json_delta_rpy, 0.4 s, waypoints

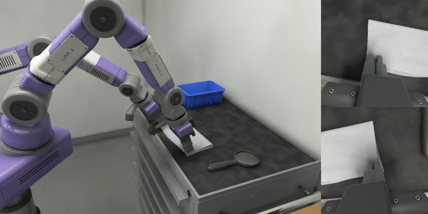R 304 -555 22, 26 -23 -94, -66 -75 0, 3. L 435 -400 25, 43 -38 -82, -66 -75 0, 6. Camera -426 -787 547, 82 38 -44, 41 -91 -1

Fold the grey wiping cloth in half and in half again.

{"right": {"position": {"x": -5.2, "y": -6.5, "z": 0.2}, "rotation": {"roll": 0.0, "pitch": 0.1, "yaw": -0.1}, "grip": 0.32}, "left": {"position": {"x": 6.1, "y": 6.9, "z": -1.1}, "rotation": {"roll": 0.2, "pitch": 0.1, "yaw": 0.0}, "grip": 0.32}}
